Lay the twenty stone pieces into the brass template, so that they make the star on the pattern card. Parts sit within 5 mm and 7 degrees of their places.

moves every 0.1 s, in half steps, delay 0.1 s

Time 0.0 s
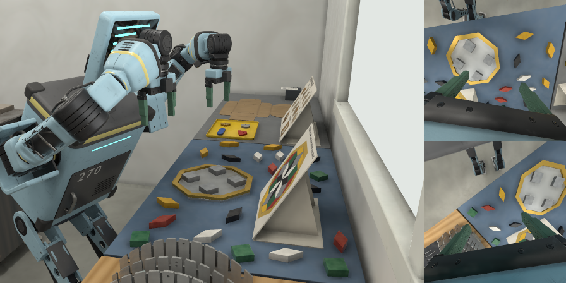C518 R463573527500600500553500585110e427554469 L507581612500600500553500585110e469547675

hold
L501500502
L504502505498500501500
L510506514496498499500
L517510522494496500500
L521514529492496500500e500530521
L527522534492496500500e499536525
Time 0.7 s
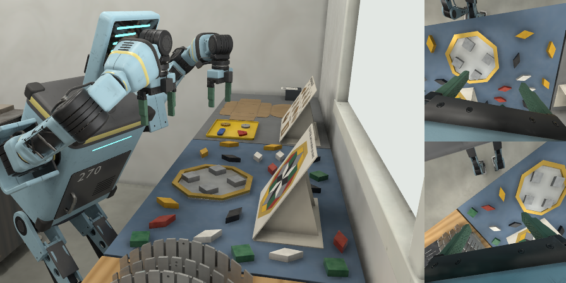C518 R463573527500600500553500585110e427554469 L509582614500600497552503586110e470551678

L531528537490498501500e505550530
L534538540488498501500e511564530
L538546539488498503500e514570527
L538554531488502503500e519576522
L539564520488506503500
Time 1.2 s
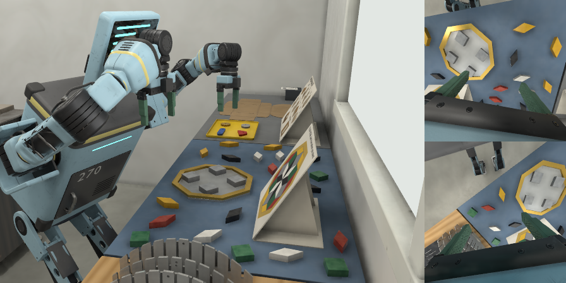C518 R463573527500600500553500585110e427554469 L518591625499599486549513586110e472566686

L540572507488508503500e533584505
L540576495491510505500e540586495
L539576478493516504500e551584483
L539574462495520504500e554580470
L534570446498522501500e557568460
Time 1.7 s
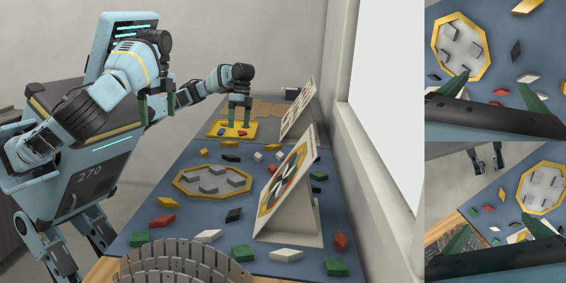C518 R463573527500600500553500585110e427554469 L529610625493597476557524579110e482589686

L531566433500526500500e555558453
L528554423503528497500e561546439
L524542418507528494500e560534433
L520534417508530491500e553522432
L518526418507530490500e549512432
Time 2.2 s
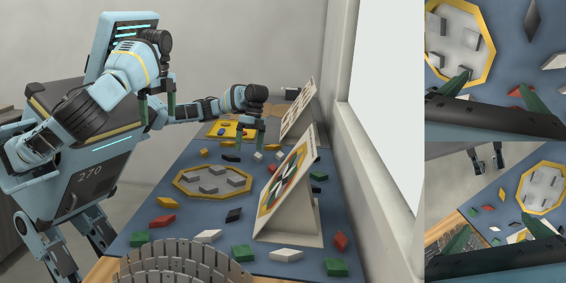C518 R463573527500600500553500585110e427554469 L537627606488597480575522563110e498604671

L513516423509526489500e543502433
L511508430511524488500e536500437
L509504439509522489500e530492445
L507502446509520489500e524488453
L504498457507516490500e518492461
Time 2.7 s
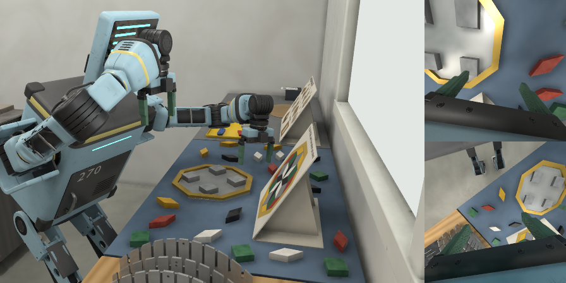C518 R463573527500600500553500585110e427554469 L541631586494599492590509543110e509605653

L503496466506512492500e515492465
L502498479505508494500e508494479
L501500489
hold
L500500500
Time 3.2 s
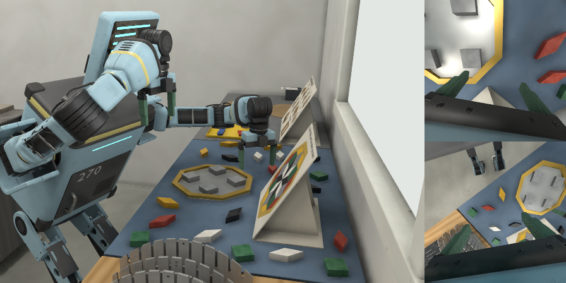C518 R463573527500600500553500585110e427554469 L542630578500600498594501534110e513603645

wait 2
B501501501
B504504506
B510510515
B517518524
L505504503500500500500 B523524532
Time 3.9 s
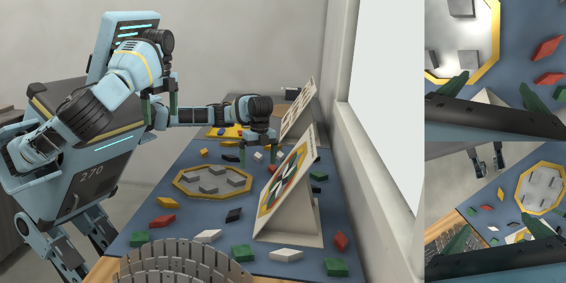C518 R466573529500600500551500586110e432554471 L544630582500600498593501536110e514603649

B527529539
B529532544
L500500500 B531534547
B532535548
B532535547
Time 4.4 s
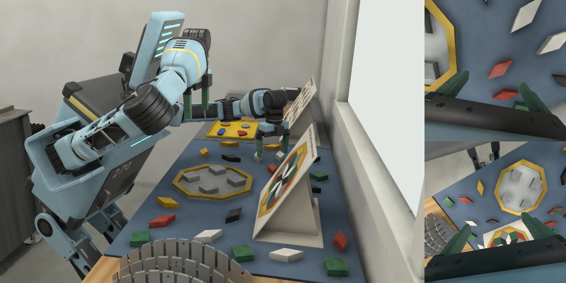C518 R493573549500600500538500593110e468554485 L562630613501600498587500550110e522603674

B530533544
B528530541
B523525534
B518519526
B512512518
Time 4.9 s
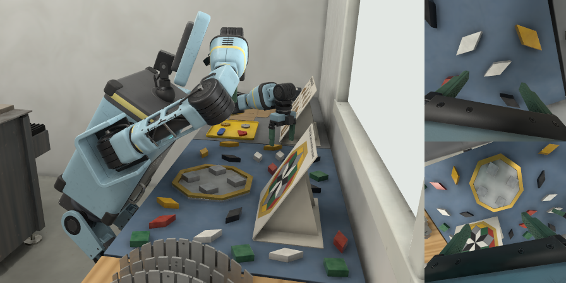C518 R518573574500600500522500597110e503554507 L576631648501600498577501563110e526603702

B506506509
hold
hold
hold
hold
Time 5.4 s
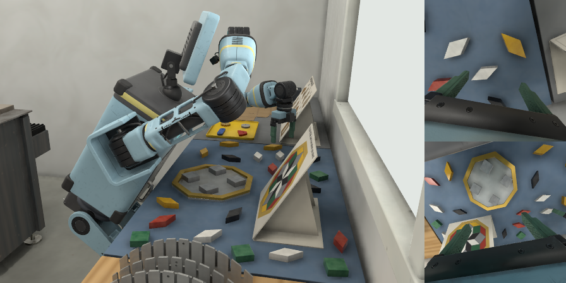C518 R522573579500600500519500598110e510554512 L578630655501600498575501566110e526603707

hold
hold
hold
E498504
E488522
E475545
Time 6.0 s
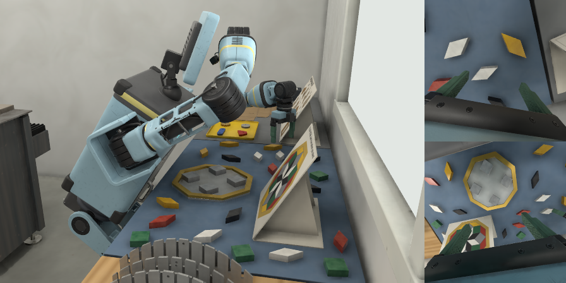C518 R523573579500600500519500598110e510554512 L578630655501600498575501566110e526603707

E467561
E470555
hold
hold
hold
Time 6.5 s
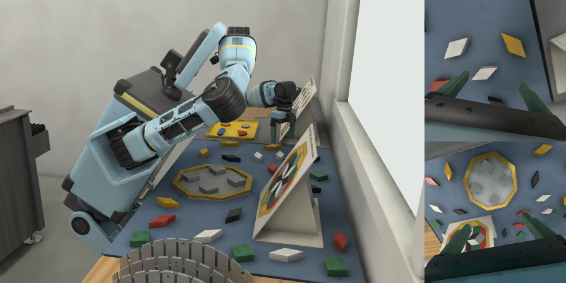C518 R523573579500600500519500598110e510554512 L578630655501600498575501566110e526603707

hold
hold
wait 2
R518516503500506498460e494492494 L498502498500504500460
R537536508500512496460e486480493 L498506494500510500460e498492502
R557552509498518494460e492488497 L498510492500516500460e498486504
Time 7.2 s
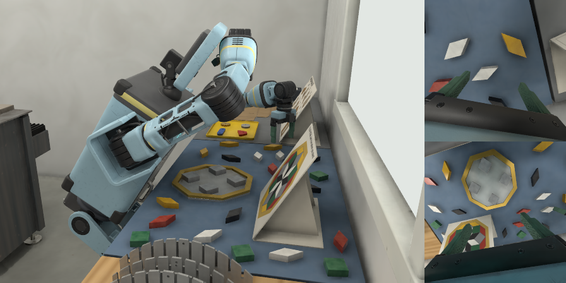C518 R525576580501600500522500598098e509554512 L578631655501600498577501564098e526603707

R572564506498522492461e508510505 L495510490502518500461e498484502
R580570503498524492500 L495512490502520500500e500484502
R580572501498524492500 L495512488500520500500
R578572499497524490500 L495512490500520500500
R576572497497524490500 L495512490500520500500
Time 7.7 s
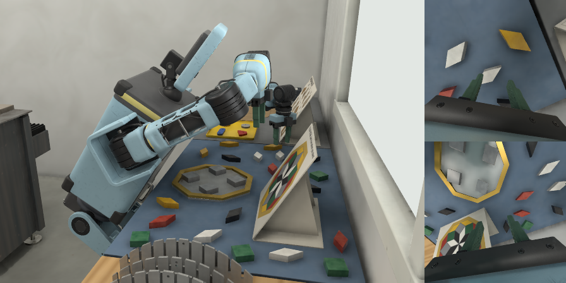C518 R545594581507600496542501591052e512557514 L577634652501600499587500549052e526600708

R576574493495524490500 L495510488502520502500
R573572489496524492500 L497504488502518500500
R573570483496524492500e515528517 L495502488500518500500
R573572481496524492500 L495502488500520500500
R573572479496524492500 L495512490500516500500
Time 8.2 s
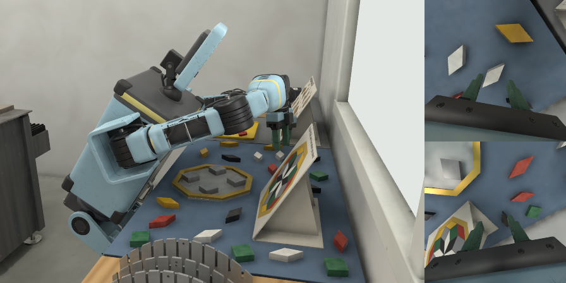C518 R565614578512599489562501579052e517566519 L575636649500600500595500532052e527600707

R573576475496524492500 L498520494500512500500
R570572472494524492500 L500514498
R568570470494524492500
R556556472496520494500 L500500500
R541540477496514496500
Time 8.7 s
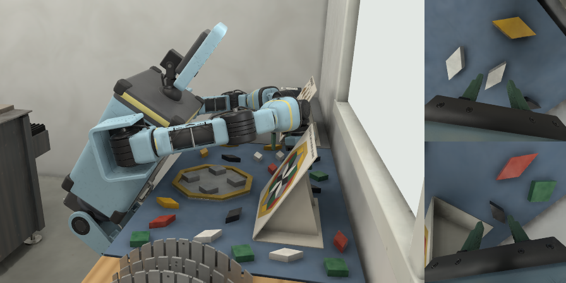C518 R585633570515597481578500563052e521578526 L575639648500600500597500525052e527602706

R521522487498508496500
hold
R500500500
hold
R500502502
R500518500500496500500
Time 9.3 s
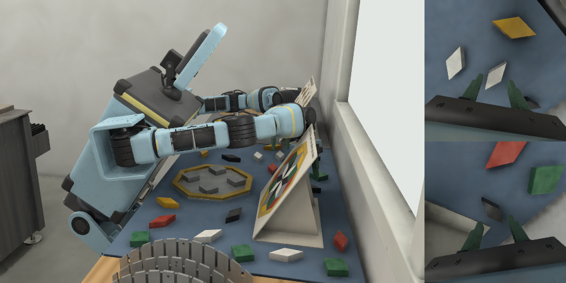C518 R589637568515597479581500559052e522582529 L575638648500600500597500525052e527602706

R500536500500494500500
R500536500500496500500
R500528502
R500516500
R500506500
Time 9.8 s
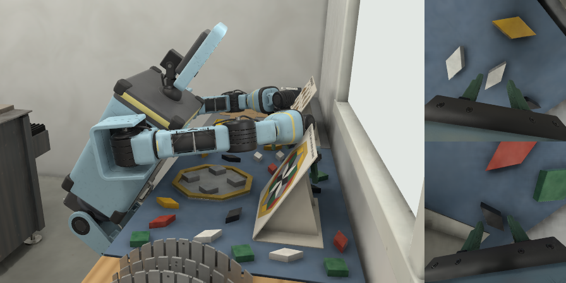C518 R589644568516597480579500561052e522585528 L575638648500600500597500525052e527602706

hold
R500502500500500500460
R500502500500500500460
R500500498500500500460
R500500498500500500490
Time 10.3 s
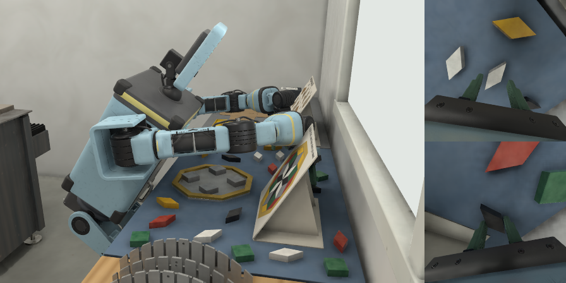C518 R588645568516597480579500561034e522586528 L575638648500600500597500525052e527602706

R500494500500500500490
R500470500500500500490
R496444502
R476440507500506500500
R453452513500514502500
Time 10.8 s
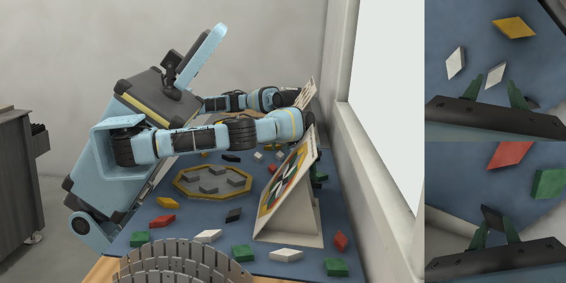C518 R588639568516597480579499561033e522582528 L575639648500600500597500525052e527602706

R427472517500520502500
R407488522500524500500
R401498524500528500500
R401498526500528502500e493478486
R400500528500528502500e494478494
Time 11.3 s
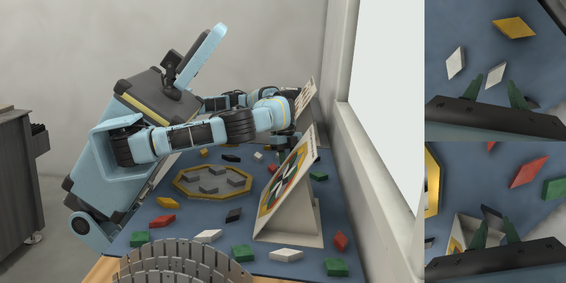C518 R568632573513597477589499545033e520575521 L575638648500600500597500525052e527602706

R401500526500528502500
R399500526500528502500
R400498528500528502500
R400500528500528500500
R400500528500528500500
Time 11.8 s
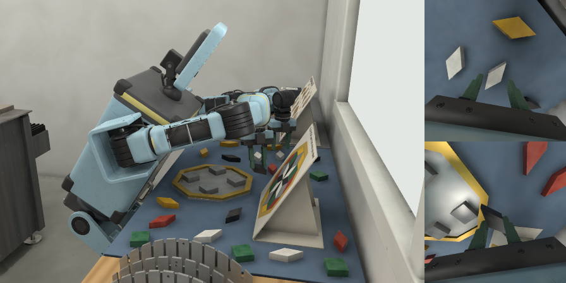C518 R541632580506597475598500521033e518571520 L575638648500600500597500525052e527602706

R400500528500528502500e495480520
R400500528500528502500
R400500528500528502500
R403504526500528502500
R419518521500522500500
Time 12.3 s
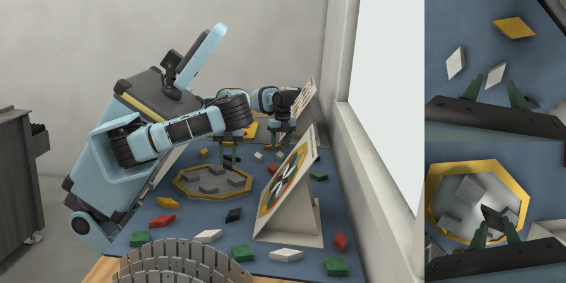C518 R514632588499597474600500494033e517566526 L575638648500600500597500525052e527602706

R439528518500516500500
R467520510500510502500
hold
hold
hold
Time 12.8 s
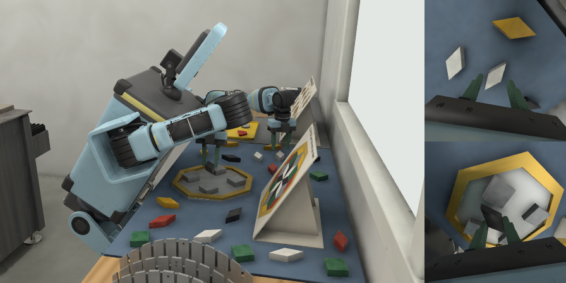C518 R500636591495596474598500481033e518567532 L575639648500600500597500525052e527602706

R500506502 L500514504
R500512502 L498528506502502500500
R500520502 L498532504
R500524502 L500526500
R502516504 L500516500
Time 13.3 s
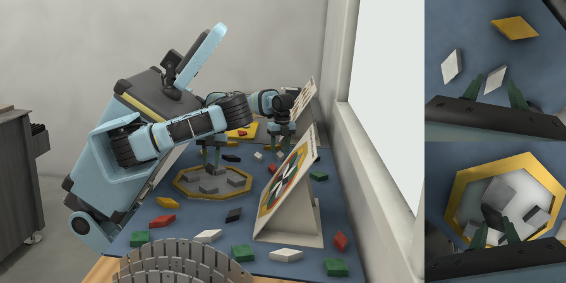C518 R500639591495596474598500481033e518568532 L575643649500600500597500524052e527603707

R502508504 L500508500
R502502502
hold
hold
L500500500498500500473
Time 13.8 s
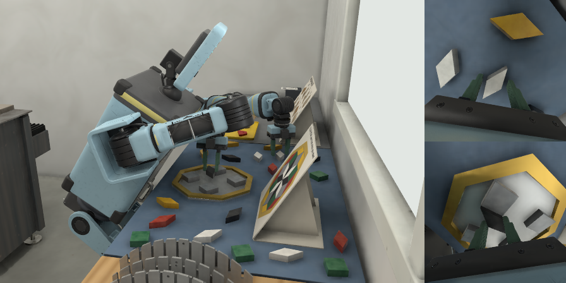C518 R501641592495597474598500481033e519569533 L575645649500600501597499524052e526604707

hold
L500500500
hold
R500500500500500500514 L500500500502500500490
R500500500500500500508 L500500500502500500490
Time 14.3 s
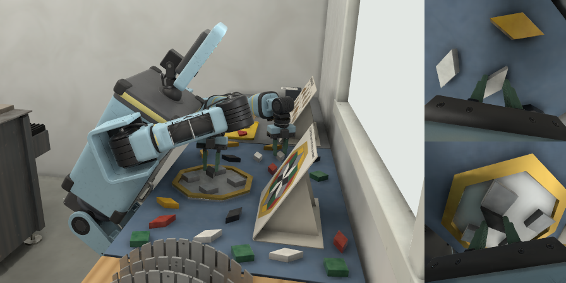C518 R501641592495597474598500481035e519569533 L575645649500600500597500524033e526604707

hold
hold
R500498500 L500496500
R500482500 L500470500
R502466496502502500511 L500442498
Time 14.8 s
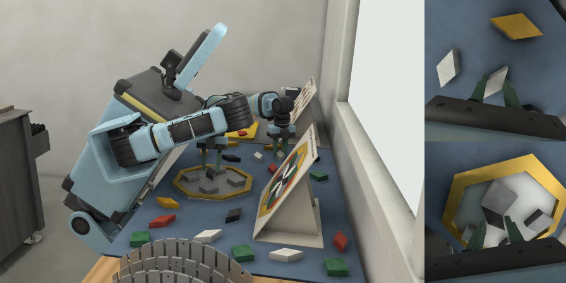C518 R501640592495596474598500481041e519569533 L575644649500600501597500524033e527604707

R507472476502508500500 L491438489500494500500
R511486449502516500500e494486442 L478452475500488500500e510470493
R513496423502526502500e488490411 L468474462500484500500e505468492
R510498403504532502500 L461490452500480502500e509482489
R503498394504534502500 L457496449500478502500
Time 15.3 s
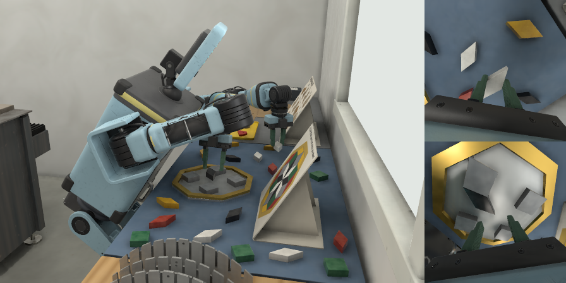C518 R503635579491597478594501467052e517566520 L570633643501600501594499534033e529597705

R495500392504534502500 L455496447498478500500
R489502392504534502500 L453498449498478500500
R485502393502534500500 L453500449500478500500
R483500393502534500500e421510383 L455500449500478500500e518490473
R482498395504534500500e407512386 L455500449500478502500e519476477
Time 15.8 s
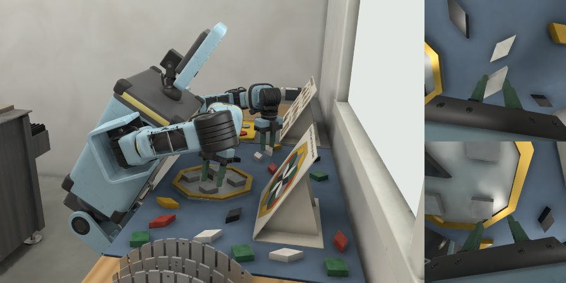C518 R501635550484598486579503438052e504568485 L557632628501600500585499553033e533597700

R482500395504534500500e395524392 L455500449500476502500e518478469
R485500395504534500500e388532405 L457500449500476500500e522488467
R489502394504534500500e381538415 L457502449500478500500e524494462
R496502396502532500500e382542431 L457500449498478500500
R503500394502534500500e387544449 L457498449498478500500
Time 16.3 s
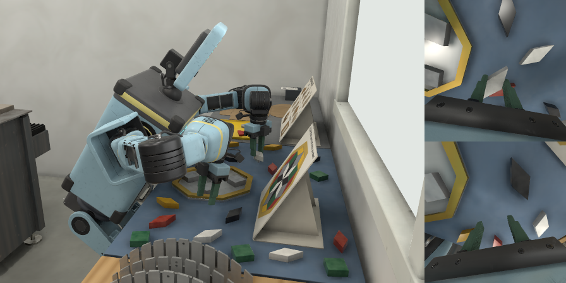C518 R497636521482598496554507416052e474575456 L545632614500600501571499570033e538593690

R511498393502534498500e393540462 L457498449500478500500
R524498394502534498500 L457498449500478500500
R538500397502534498500 L457498449500478502500
R554500404502534498500 L457498451500478502500
R567502416502534498500 L457500451500478500500
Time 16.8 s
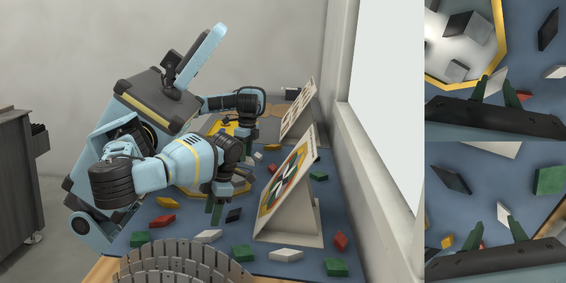C518 R503636492484598506525510404052e449586447 L533632600500600501555500584033e543591676

R582500425502534498500 L457500451498478500500
R592498436502534496500 L457500451498476500500
R599500448500534494500e557480513 L457500451500476500500
R606500457500534496500e569476518 L457500451500478500500e504486438
R612498467502534494500e580480523 L457500451500478500500e500484434
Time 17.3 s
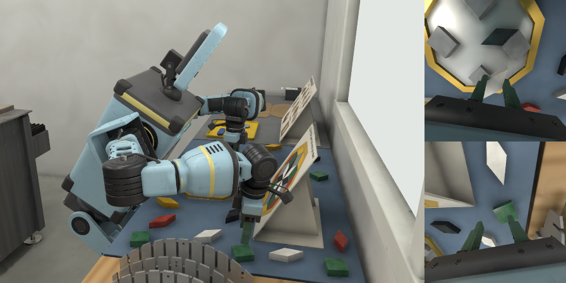C518 R526636474489599513492512401052e455585448 L521632586500600501535499594033e546589660

R611498475502532494500 L457502451500478500500e498488436
R593506482500528496500 L463514458498482500500e497500446
R569510490500520496500 L472524470498488500500e498506464
R542508497500510496500 L485518483e499508480
L496506494500498500500
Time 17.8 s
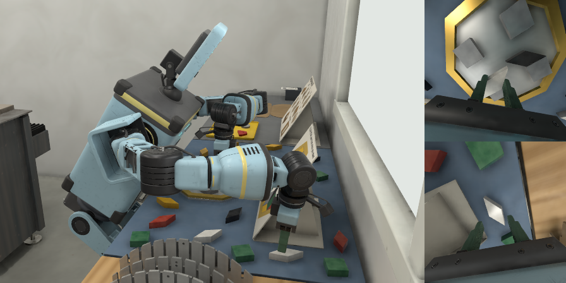C518 R549637468496599517469514406052e474582455 L511636575500600500520500598033e546587644

R504500502
hold
R502502500 L500500502
R502518500 L500504500
R504534500 L498510500
R504536500 L500520500
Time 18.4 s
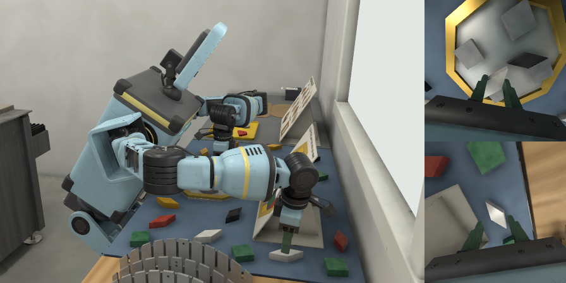C518 R550639469496599516469514406052e475583455 L511636575500600500519500598033e546588643

R502528500 L502526502
R500516500 L502526502
R498506500498500500473 L502522504
L502514502
R500500500500500500500
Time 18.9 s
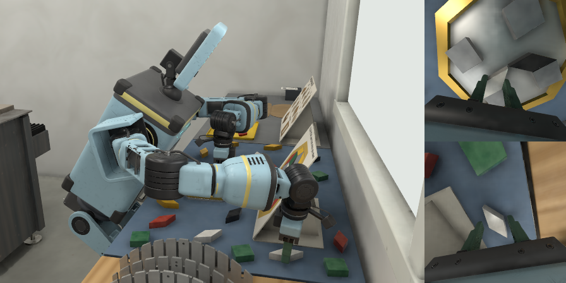C518 R551645469496599516469514406052e476585455 L511643575500600500519500598033e546592644

L502502500
hold
R502500502500500500490 L500502502500500500514
R502500502500500500490 L500502502500500500508
hold
R500500500
hold
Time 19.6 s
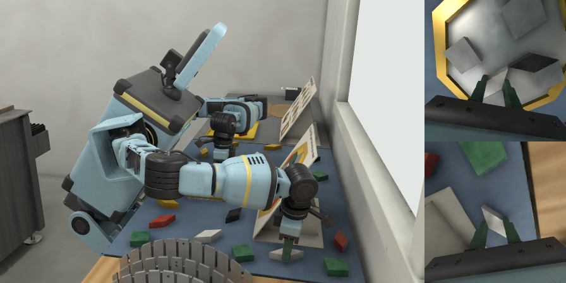C518 R551645469496599516469514406034e476585455 L511643575500600500519500598033e546592644

hold
R500496500 L500496500
R500470500 L500472498
R496444500 L502450500500498500526
R474440506500496500500 L514460503500496500500
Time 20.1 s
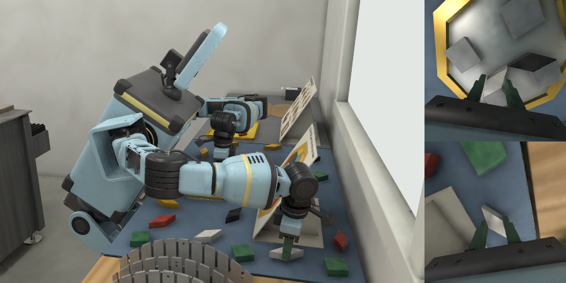C518 R551643469496599516469514406034e476584455 L512641575500600500519500598041e546591644

R449452511500490500500 L530482506500494500500
R425470519500486502500 L547496509500490500500
R407486526500484502500 L557500513500488498500
R402496534502482502500 L561502514500486498500
R400498542502482502500 L563500514500486498500
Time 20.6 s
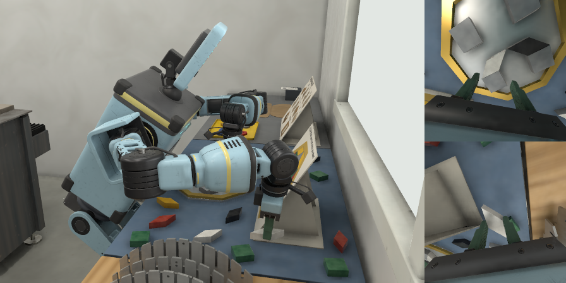C518 R535632472495599515478513403034e462583450 L521636578501600500512500599067e547589650

R407500552500482502500e435514486 L565500512500486498500e500492526
R413502559500480500500e445510491 L565500514500486498500e500494526
R422502571502482502500e462510494 L563500514500486496500
R433500582502482502500e484502499 L563500514500486496500
R448500593500480502500 L565500514500486498500
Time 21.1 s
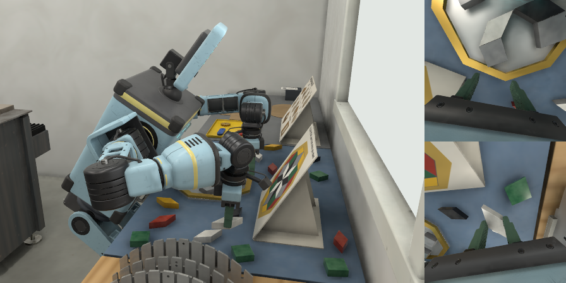C518 R511632487493599514494514401034e446587447 L539636581502600500498500600067e547588658

R464500600500482502500 L563500514500486498500
R480502603502482502500 L563500512500486498500
R493502607502482500500e579462521 L565500512500486498500
R505500606502482500500e594454532 L563500514500488498500
R513500607502482500500e605456544 L563500514500486496500
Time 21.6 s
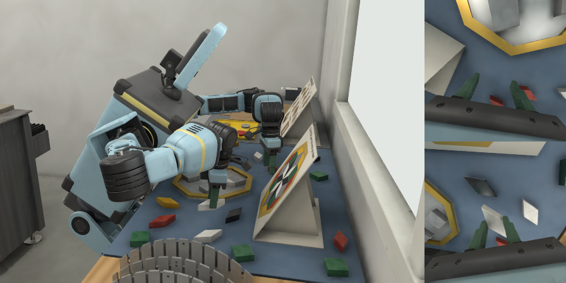C518 R502632514490599512512513402034e458581449 L556636585504600501485500599067e546589661

R519500609502482502500e612460555 L565498514500486496500
R521500607502482502500e610466567 L563498512502486498500
R523500607502482500500e605470578 L563498512502486498500
R523500607502480500500e599476586 L563500514500486498500
R523500607502482500500e590480593 L561500514500486498500
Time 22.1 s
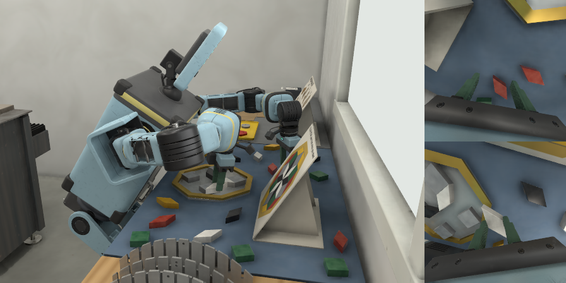C518 R507632543487599510529513405034e487570465 L574635589505600502472499596067e546589660

R523502607500482500500e582482597 L561500514500486498500
R519500605500482500500e572488600 L561500514500488496500
R515498607502482500500e562494600 L563500514500488496500
R507498608502482500500e552494603 L563500512502486498500
R498502602502482500500 L561502512502486498500
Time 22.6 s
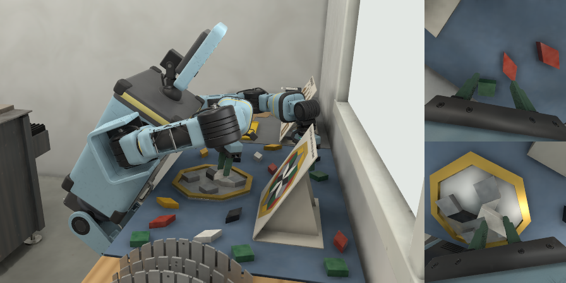C518 R512632572485599508545513412034e508566492 L591635593507600503460500592067e547589656

R493514585502486500500 L551506509500488496500
R490524563502490498500 L539512508500492498500
R492518533500494498500 L520508503
R497506510500498500500
L500500500
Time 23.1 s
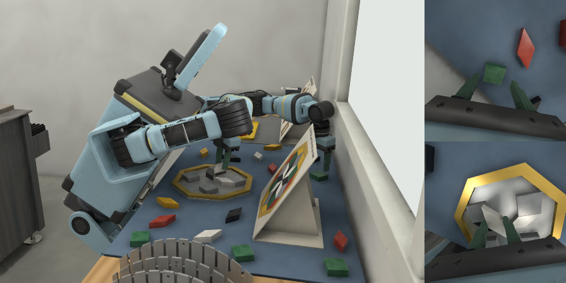C518 R510636591485599506555513418034e516567512 L603637595507600504452500588067e547589649

L500500500
L500504500
R500508498 L502520498
R500516498 L504536500
R500522498 L504536500
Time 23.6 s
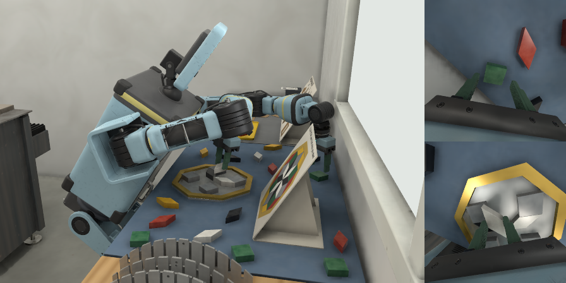C518 R510636591485599506555514418034e516568512 L603639595507600504452500588067e547590649

R498524500 L502528500
R496520502 L500516500
R496512502 L500506500
R496506500
hold
